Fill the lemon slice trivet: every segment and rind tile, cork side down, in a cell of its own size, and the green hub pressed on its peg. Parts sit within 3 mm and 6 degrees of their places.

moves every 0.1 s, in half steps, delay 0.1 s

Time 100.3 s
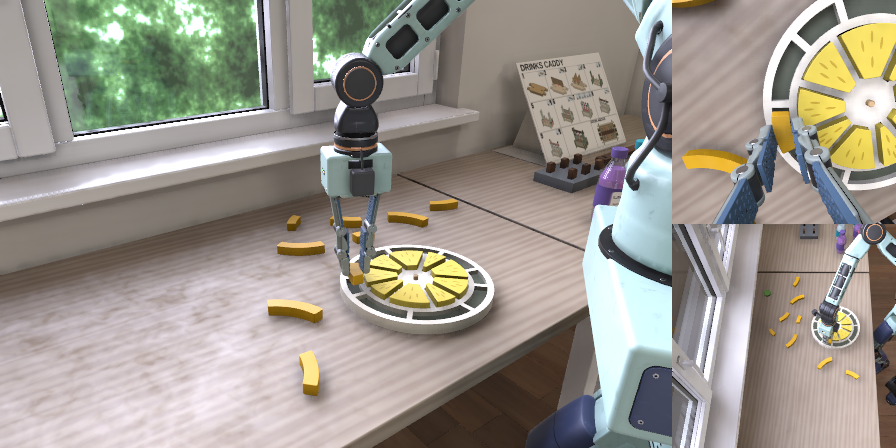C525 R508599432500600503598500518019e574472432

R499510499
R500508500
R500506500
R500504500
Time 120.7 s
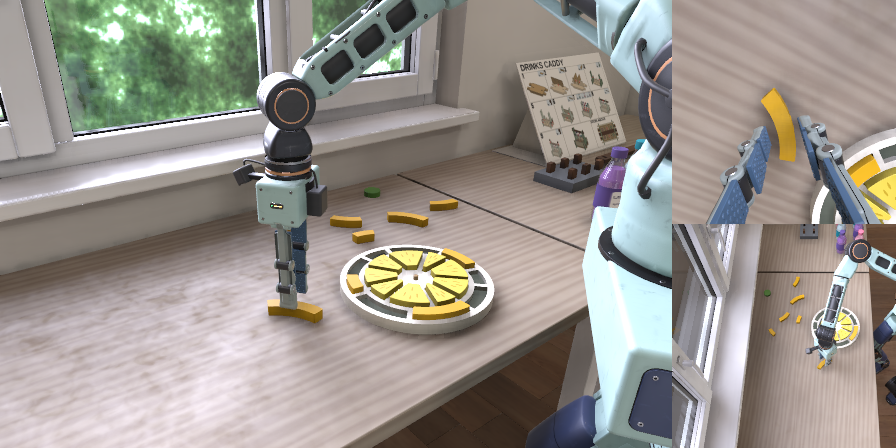C525 R484604419497600500529500596035e556487435

R501512501
R500506500
hold
R501500499
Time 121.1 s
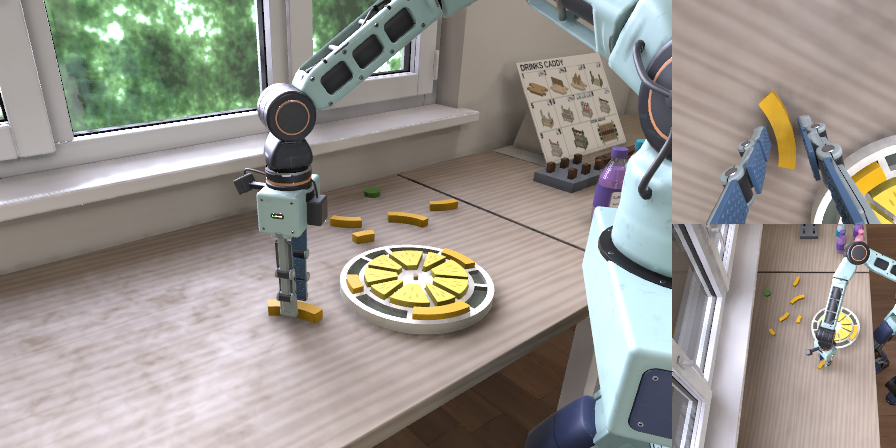C525 R484607419497600501529500596035e555488435

hold
R500500500500500500479
hold
hold
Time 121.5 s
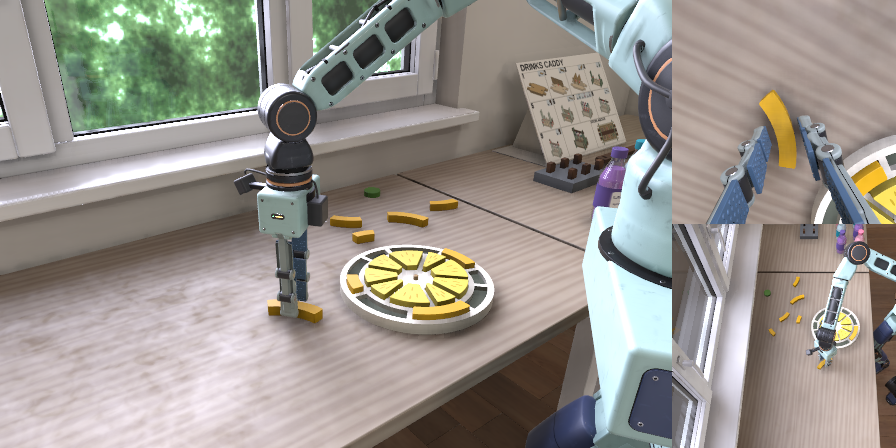C525 R484607419496600501529500596029e555488435

hold
hold
R500500500500500500493
R500500500500500500504
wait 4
R500480500
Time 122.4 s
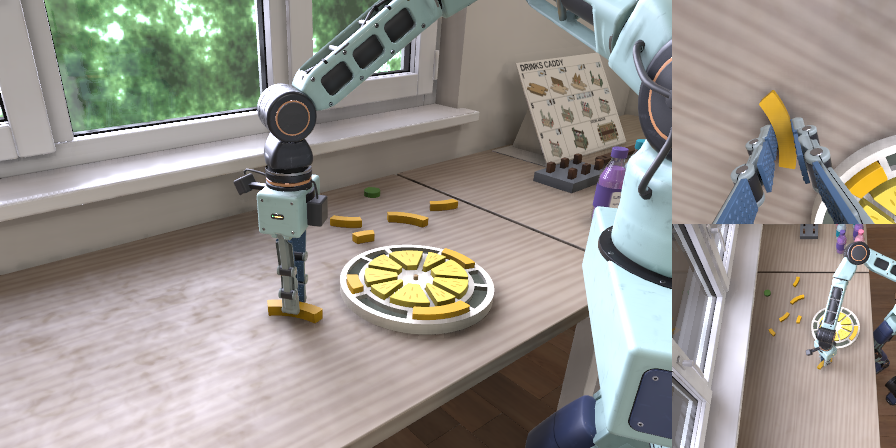C525 R484607419497600501529500596019e555488435

R500462500500498500500
R503458500500486500500
R504466502500472500500
R507474499500466500500
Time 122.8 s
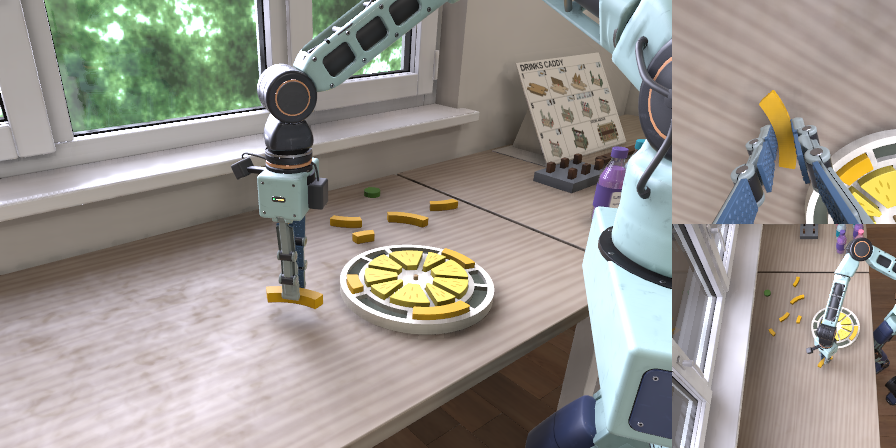C525 R484599419496600501522500598019e557484435

R509482497500464500500
R514486500500462500500
R514488500499462499500
R516492499499464499500
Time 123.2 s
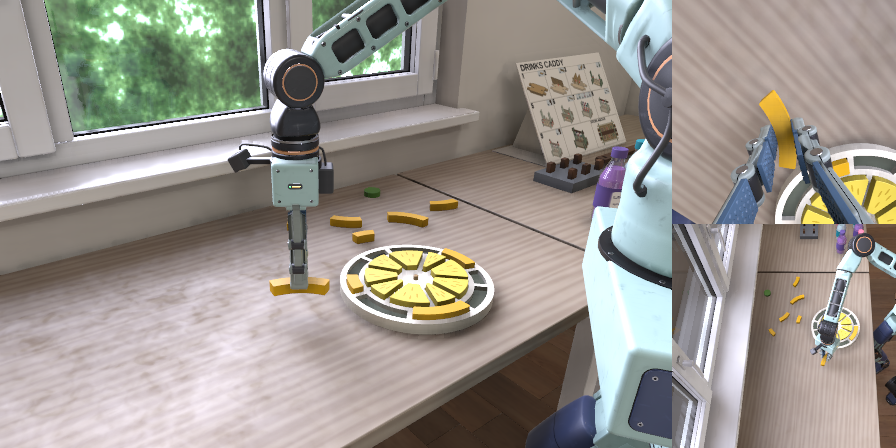C525 R487595419496600500494500600019e561483435

R516494496500464500500
R517494498500464500500
R517494501501462499500
R516496499500464500500
